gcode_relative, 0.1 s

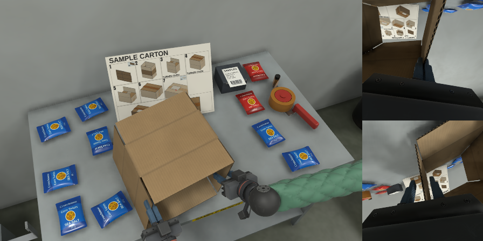R 813 43 125, 82 16 -55, -7 98 18, 35. L 790 311 167, 99 6 11, -8 98 18, 3. Base. Camera 396 385 1110, 55 -24 -80, -39 -92 2

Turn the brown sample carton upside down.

T1 G91 G1 X1.4 Y0.0 Z-0.8
T2 G91 G1 X0.0 Y0.0 Z0.0 A0.0 B0.0 C0.0 S0.3
